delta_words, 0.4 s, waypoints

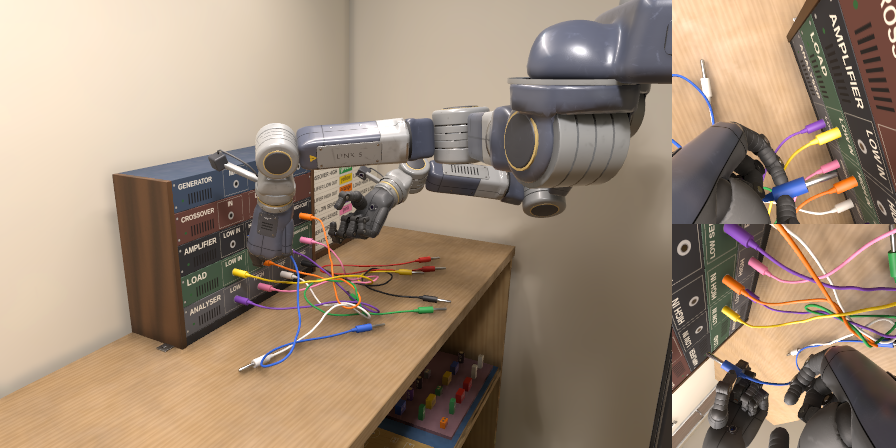R -7 280 1002, -63 -27 -73, -27 95 -12, 12, tips 17 28 107, 17 66 108, 7 44 74, -10 41 66, -21 39 59. L -123 325 960, 8 51 86, 28 -84 47, 1, tips 18 -35 106, 20 -57 107, 7 -45 63, -10 -43 56, -22 -42 51. Base. Camera 1311, 0 28 96, 100 1 0

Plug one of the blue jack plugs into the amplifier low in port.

R right 1 near 1 tipaway 0 open 1t500500499i500500500m500500500r500500500l500500500 L left 26 down 18 away 14 tipaway 0 close 1t503486493i502513492m500501501r500500500l501501500 B500500500
